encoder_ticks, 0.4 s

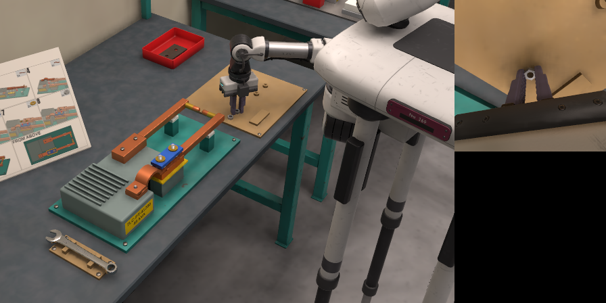R joints 69 87 -90 115 -93 92 -109, 676 -91 870, 0 0 -100, -42 -91 0, 16. Torso joints 625. Base. Camera -383 1175 2044, 51 -59 -63, -73 -68 5
2837,3035,1026,3359,991,3089,805,16,625,0,0,2048

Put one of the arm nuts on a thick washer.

2838,3044,1039,3361,1004,3097,807,0,625,0,0,2048
